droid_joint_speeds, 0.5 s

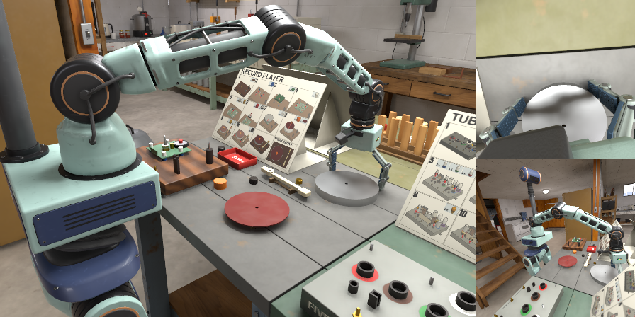R joints 21 73 25 52 -26 55 -12, 710 -117 5, 10 3 -99, 21 -98 -1, 138. Torso joints 440. Base. Camera -134 -642 487, 56 73 -40, 79 -61 0

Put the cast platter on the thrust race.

[0.27, -0.21, -0.02, 0.46, -0.06, -0.07, 0.03, 0.00, 0.000, 0.000, 0.000, 0.000]
